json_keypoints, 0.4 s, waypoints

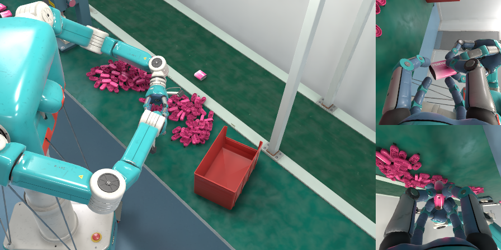R 443 84 135, 0 64 -77, -71 55 45, 20, tips 0 -14 122, 17 0 121, 0 20 122, -17 0 122. L 439 121 116, 1 -96 -29, 70 -21 69, 39, tips 0 26 123, 27 0 123, 0 -27 123, -27 0 123. Camera 539 -938 1376, 1 64 -77, 100 2 3
{"right": {"points": [442.6, 7.9, 227.2, 456.8, 73.4, 125.7, 428.8, 95.1, 143.6], "thumb": [0.0, -13.5, 121.7], "index": [16.7, 0.0, 121.4], "middle": [0.0, 19.6, 122.3], "ring": [-16.5, 0.0, 121.8]}, "left": {"points": [438.6, 235.5, 150.6, 460.0, 114.6, 136.0, 418.6, 126.8, 95.1], "thumb": [0.0, 26.2, 122.7], "index": [27.2, 0.0, 122.8], "middle": [0.0, -26.6, 123.0], "ring": [-26.6, 0.0, 123.2]}}

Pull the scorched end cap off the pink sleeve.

{"right": {"points": [442.3, 7.8, 227.1, 451.3, 77.3, 128.9, 433.6, 91.1, 140.2], "thumb": [0.0, 12.3, 102.9], "index": [-18.3, 2.0, 94.4], "middle": [0.0, -18.4, 90.8], "ring": [19.5, 2.0, 92.8]}, "left": {"points": [437.5, 227.9, 147.8, 458.6, 107.0, 133.9, 418.1, 118.7, 93.7], "thumb": [0.0, 27.1, 122.7], "index": [24.2, 0.0, 122.8], "middle": [0.0, -22.6, 123.0], "ring": [-22.6, 0.0, 123.2]}}
